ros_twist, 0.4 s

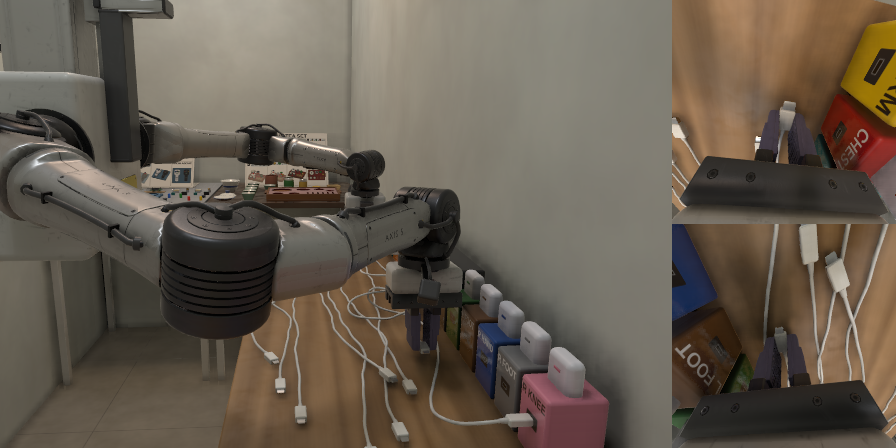R 566 -258 28, 0 -5 -100, -100 -1 0, 12. L 562 340 36, 0 5 -100, 100 -2 0, 15. Base. Camera 393 -934 333, 8 98 -21, 100 -8 1

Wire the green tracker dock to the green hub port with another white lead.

right_twist: {linear: {x: -0.007, y: 0.008, z: 0.046}, angular: {x: 0.00, y: 0.00, z: 0.54}}
right_gripper: {position: 0.000}
left_twist: {linear: {x: -0.022, y: -0.070, z: 0.111}, angular: {x: 0.00, y: -0.01, z: -0.59}}
left_gripper: {position: 0.000}
cmd_vel: {linear: {x: 0.000, y: 0.000}, angular: {z: 0.000}}
